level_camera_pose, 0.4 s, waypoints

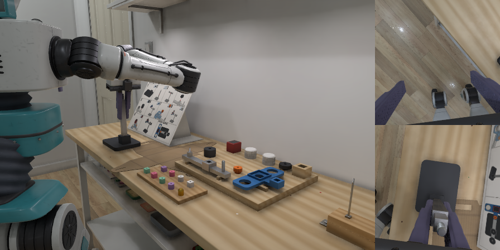R -273 219 1121, -13 98 18, 80 -1 60, 20. L -633 112 1201, 0 100 0, 100 0 6, 128. Base. Camera 359, 0 23 97, 100 1 0
R432555530487598518580499560020 L342528550500600500600500506128 B500500500

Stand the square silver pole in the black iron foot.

R432556530487598518580500560054 L342528551500600500600500506128
